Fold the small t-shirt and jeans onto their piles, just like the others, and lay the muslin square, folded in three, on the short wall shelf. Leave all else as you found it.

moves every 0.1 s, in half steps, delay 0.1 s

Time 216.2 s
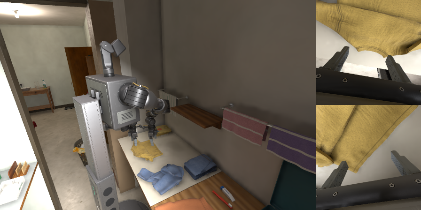C520 R480702562510599505523493597099e503601517 L434702559500600500544500410085e360649545

R500524500e500526500 L500526500e500526500
R500536500e500538500 L500538500e500540500
R500538500e502538501 L500538500e499540502
R500526500e502526501 L500524500e499526502
hold
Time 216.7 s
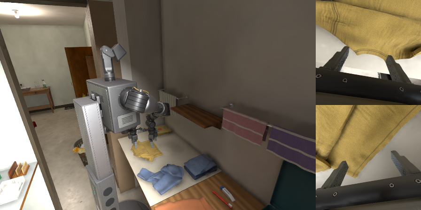C520 R480710562510599505523493597099e503608517 L434709559500600500544500410085e360656545

hold
hold
R499502497500492500505 L502504496502500496500
R498506499498484499504 L503506495503500495500
R499508497497474496500e495506497 L503508490504500491500
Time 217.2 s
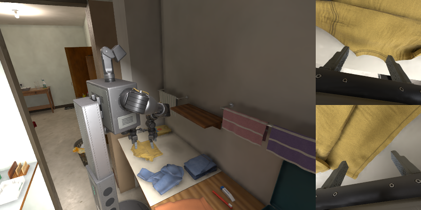C520 R480710562510599505518494598104e503608517 L434710559502600501544500410085e359656544

R497510496497470496500e496512496 L504510487505500489500
R499510493497464496500e499516493 L504514484506500487500
R496512494497462496504e497514492 L505516485506500487500
R498512495497462496500e496510496 L504516487506498487500
R497514496497464496500e494512495 L504516487506498487500
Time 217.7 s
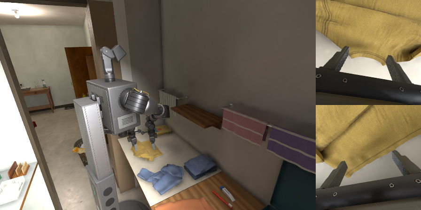C520 R479713561511599505489496599103e502611516 L435713555511599505545500411085e355655538

R498514499497470496500e495514493 L504516488505500489500
R498514499499474497500e496518491 L504516493504500491500
R499518497499480497500e494516495 L504518497
R501520498499484497500e491512496 L504520497502500496500
R500524500498486499500e486514497 L504522500
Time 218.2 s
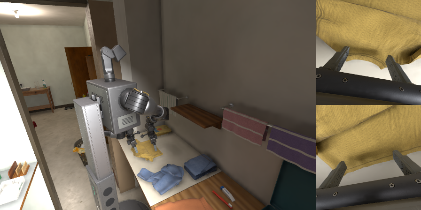C520 R479717561513599506468498595107e500615515 L436718554518598508545500411085e354654528

R502524501498488499500e487514494 L501522498503500499500
R501520498498492499500e490516493 L501518498
R499514497500494500500e495514493 L501512498501500498500
R501510498 L501508498
R507504499 L500504496
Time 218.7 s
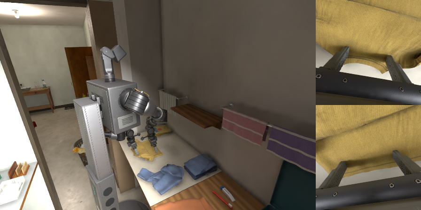C520 R479721561512599506461499592107e498618513 L436721553519598509545500411085e355654523

R513502502 L499504493
R519502503 L499504488
R525502504 L498504486
R530502504 L499504484
R534502504 L500504482
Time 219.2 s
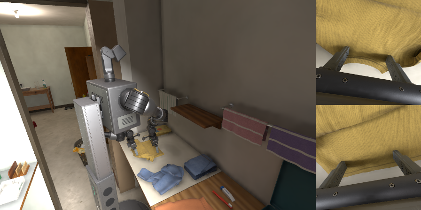C520 R483721561512599506461499592107e500617513 L436721551519598509545500411085e354654524

R536502504 L501504480
R539500506 L499504479
R541500507 L499504479
R541500507 L497504479
R539500506 L498504477
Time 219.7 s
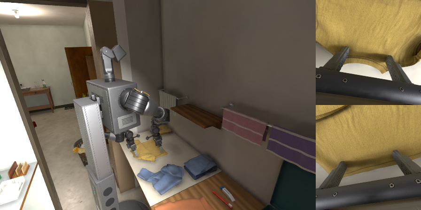C520 R492721562512599506461499592107e503616513 L436721547519598510545500411085e354654527

R539500506 L496504476
R540500504 L498504477
R536502504 L496504480
R533502505 L496504482
R527502504 L497504483
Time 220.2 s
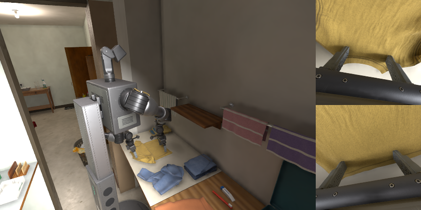C520 R501721564512599506461499592107e505615512 L436721542519598510545500411085e353654528

R525502504 L498504486
R521502504 L499504488
R519502503 L498504490
R510502503
hold
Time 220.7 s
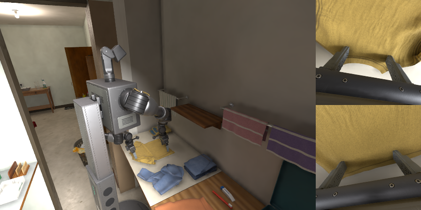C520 R505721564512599506461499592107e505615512 L435721540519598509545500411085e354654528

hold
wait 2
R504502502500502500500
R507502504 L499502497
R511502505502504501500
R515502505502506501500 L500502496
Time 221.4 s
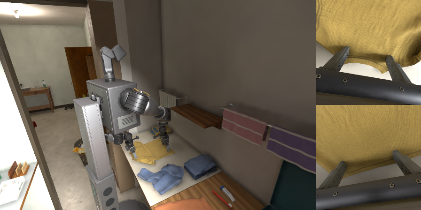C520 R507721565512599506463499593107e504615513 L435721539519598509545500411085e354654528

R517502506502506501500
R516502508502506501500
R514502507503506499500 L499502497
R515502505503506499500
R513502504502504501500
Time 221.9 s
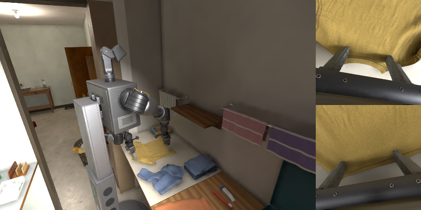C520 R511721566513599506468499595107e503615513 L435721539519598509545500411085e354654528

R511502505502504501500
L498502499
hold
hold
hold
L503492499502502501497
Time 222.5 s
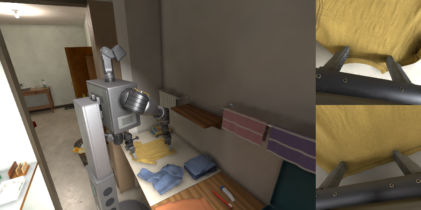C520 R512721567513599506470498595108e502615514 L435721539519598509545500411085e354654528

L507480499502504501492
L514468498502506501500
L521464495500508500496e561520584
L532468485498510499500e583516633
L521480490499510502500e596500671
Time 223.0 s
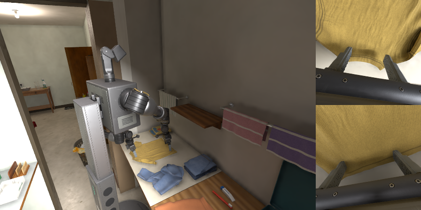C520 R512721567513599506469498595108e502615514 L438715538520598510541501409073e364658545

L510490498501510507500e593486654
L510490498501512507491e587480617
L529480481500518509500e586482574
L546474467499524511491e581488543
L558472460499528511500e564498501
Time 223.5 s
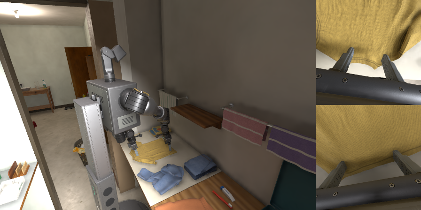C520 R512721567513599506469498595107e502615514 L444711535517598508530503405057e386654572

L560476461498528513495e552506472
L558480464499526511500e547508459
L554486464499522511497e547508454
L550496467498516508500e539510448
L546500474497512505500
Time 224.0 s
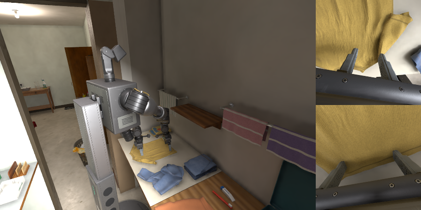C520 R512721567513599506469498595107e502615514 L458706526509599505509504400047e398656563

L530502486e504510462
L512500495e479508474
L500500500500500500500e464508482
Le464508482
Le467508481
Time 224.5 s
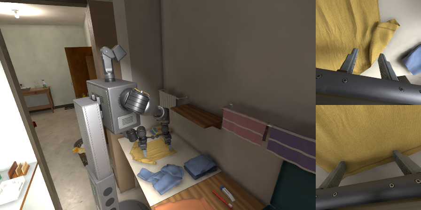C520 R512721567513599506469498595107e502615514 L463707523507600504504504400047e395658556

Le470506480
L506502496500502500503e479506474
L522502487499504502500e504504466
L535502479498506504500
L535502479498506504495
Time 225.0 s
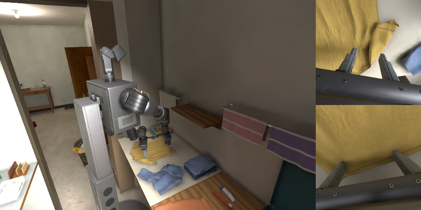C520 R512721567513599506469498595107e502615514 L465707522506600503503503400050e393659549

L525502486498506504500
L513500493
hold
hold
hold
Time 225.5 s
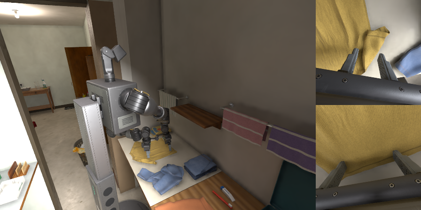C520 R512721567513599506469498595107e502615514 L469707519505600502499502400045e396659545

hold
hold
R502500496501498498492 L497504501498498499500
R504496491503498495490 L495506502499494497503
R509492487504496493490 L490508502497492496500
R511486483504496491490 L488508501496490496497
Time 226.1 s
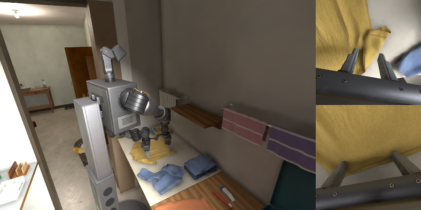C520 R513720565516599507468498595097e507614512 L469708520506600502503501400046e394659546

R512480481505496489484 L485510499493490496500
R512478481506494487473 L486510502494490495493
R513480479506494487500 L486510502494490495500
R513484478504494487465 L488510501494488495500
R512490475504494488500 L491512500496490496500
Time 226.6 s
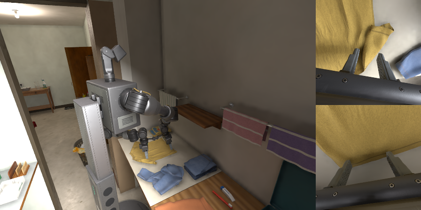C520 R516716560525596513463497593066e519612506 L465710520510599496512495401041e387660542

R513492478503494490484 L495512502496492496500
R516496477503494490500 L496514503497494496500
R514500476503494490489 L500516500497494496497
R519504471503494490500 L500520500497494496500
R521506468503494490491 L500524500497494496497
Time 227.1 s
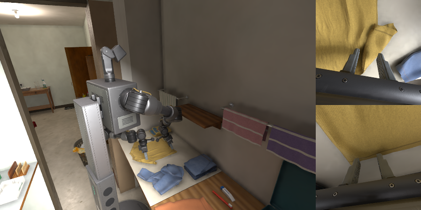C520 R519715554533593517458498591039e524611502 L465714520513599494517492402038e382660536

R522506469502496492500 L500524500497496496500
R516506472502496492496 L502522501497496496500
R513506479501496494500 L499518502
R509508487 L499512502498498499497
R505510494 L501506498
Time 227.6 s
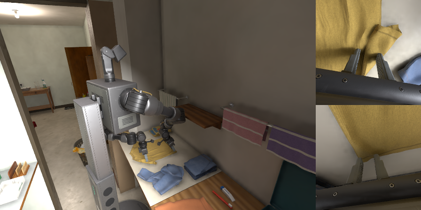C520 R523717548537591519455500589026e528612498 L464719520515598492520489403034e380659528

R504514497 L501504494
R501516498 L503502490
R501516498e490506506 L503500486500500500496
R498514499501500498500 L504500487
R500510500 L501500489
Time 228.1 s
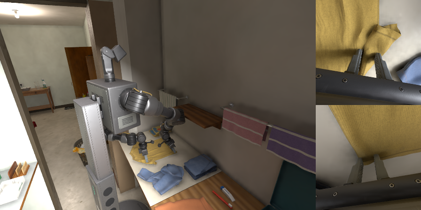C520 R524720548538591519455500589026e527613498 L465720518515598492520489403030e381659528

L501500494
hold
hold
R500502500499500502497 L500500500500500500496
hold
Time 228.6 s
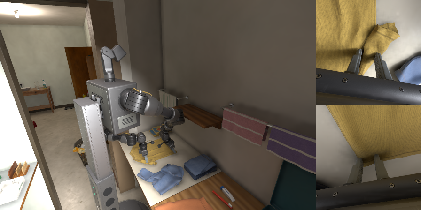C520 R524721548538591519455500589026e526613498 L465720517515598492520489403030e381659528

L499502502
R500502500 L499502502500500500506
R500502500500500500497 L500500500500500500490
R499502502 L502500501
R499502502500500500494 L501500503500500500490
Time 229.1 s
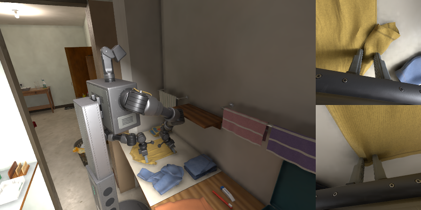C520 R524721548538591519455500589020e526613498 L465720517516598492520489403020e381659528

R498502504 L500500504
R498502504500500500495 L500500504500500500493
R496502507 L499500506
R496502507500500500497 L500500504500500500497
R496502507 L500500504
